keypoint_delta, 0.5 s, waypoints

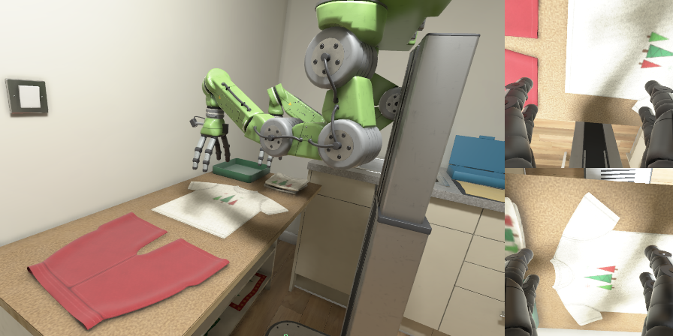R 101 261 1049, 1 100 0, -39 1 -92, 126, tips 18 -74 147, 18 74 147, -18 74 147, -18 -74 147. L -112 243 868, 1 100 0, 39 -1 92, 126, tips 18 74 147, 18 -74 147, -18 -74 147, -18 74 147. Base. Camera 466, 3 28 96, 100 -10 0

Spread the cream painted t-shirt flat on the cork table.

R507502511499501497499498497 L508499511498501498498498498 B483438447
